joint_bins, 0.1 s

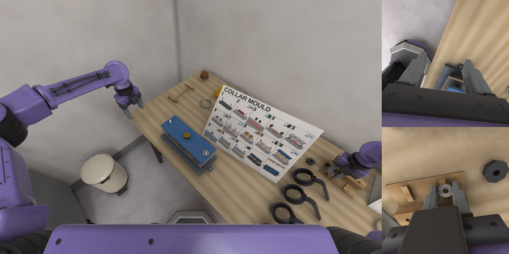R joints 108 93 40 75 -63 -69 -126, 344 -660 824, 0 0 -100, 82 58 0, 27. L joints 101 43 68 80 -51 -93 -62, 587 264 982, 0 0 -100, 83 -55 0, 66. Torso joints 807. Base. Head 0 55. Camera 122 0 1512, 57 0 -82, 0 -100 0

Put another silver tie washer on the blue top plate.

132 135 136 134 124 116 133 0 128 128 128 128 128 128 128 179 128 128 128 128 128 128
